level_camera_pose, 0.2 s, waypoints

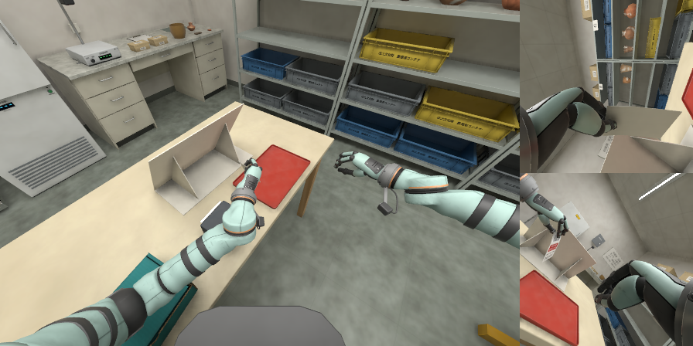R 235 421 401, -39 76 52, -54 -65 54, 2, tips 13 32 104, 18 47 105, 4 47 105. L -37 441 419, -27 44 86, -50 70 -51, 0, tips 13 -34 104, 17 -41 105, 4 -45 105. Base. Head 0 45. Camera 1447, 0 74 67, 100 0 0
R559605350461576552446435554002t500500500i500500500m500500500 L491610355473544586450570449000t500500500i500500500m500500500 B500500500 E500500

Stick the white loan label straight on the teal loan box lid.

R554613358469580551448441561002t500500501 L491611355473544585450569448000t505484493i499513494m500504498
